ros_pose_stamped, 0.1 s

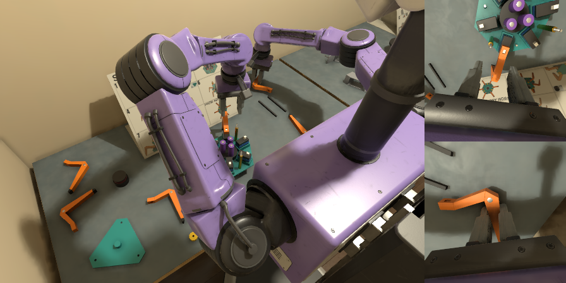R 638 -316 30, 0 4 -100, 85 53 2, 17. L 439 -24 166, 0 0 -100, 41 91 0, 44. Base. Camera -47 360 745, 54 -35 -77, -56 -83 -2
right_pose: {position: {x: 0.6382, y: -0.3160, z: 0.0295}, orientation: {x: -0.485, y: -0.874, z: -0.014, w: 0.010}}
right_gripper: {position: 0.0173}
left_pose: {position: {x: 0.4389, y: -0.0239, z: 0.1656}, orientation: {x: 0.211, y: 0.977, z: 0.002, w: 0.001}}
left_gripper: {position: 0.0443}
base: {forward: 0.0000, left: 0.0000, turn_left: 0.000}

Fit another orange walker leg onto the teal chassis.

right_pose: {position: {x: 0.5871, y: -0.2879, z: 0.0656}, orientation: {x: -0.497, y: -0.851, z: -0.138, w: 0.105}}
right_gripper: {position: 0.0085}
left_pose: {position: {x: 0.4201, y: -0.0780, z: 0.2035}, orientation: {x: 0.030, y: 1.000, z: 0.002, w: 0.001}}
